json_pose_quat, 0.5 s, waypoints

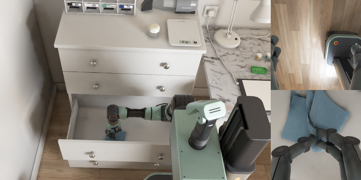R 405 -381 404, 0 0 -100, 93 37 0, 0, tips 0 -6 142, 12 7 144, -12 6 144. L 410 362 854, 0 0 -100, 0 -100 0, 126, tips 0 75 145, 12 -74 147, -12 -74 147. Camera 332 583 2006, -3 -64 -77, -100 -1 4
{"right": {"position": [0.405, -0.381, 0.404], "rotation": [0.000, -0.559, -0.829, 0.001], "gripper": 0.000, "thumb": [0.000, -0.006, 0.142], "index": [0.012, 0.007, 0.144], "middle": [-0.012, 0.006, 0.144]}, "left": {"position": [0.410, 0.362, 0.854], "rotation": [0.000, -1.000, 0.000, 0.001], "gripper": 0.126, "thumb": [0.000, 0.075, 0.145], "index": [0.012, -0.074, 0.147], "middle": [-0.012, -0.074, 0.147]}}

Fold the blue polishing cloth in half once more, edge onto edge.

{"right": {"position": [0.380, -0.398, 0.390], "rotation": [0.000, -0.405, -0.914, 0.002], "thumb": [0.000, 0.004, 0.137], "index": [0.012, -0.001, 0.141], "middle": [-0.012, -0.002, 0.141]}, "left": {"position": [0.410, 0.362, 0.853], "rotation": [0.000, -1.000, 0.000, 0.000]}}
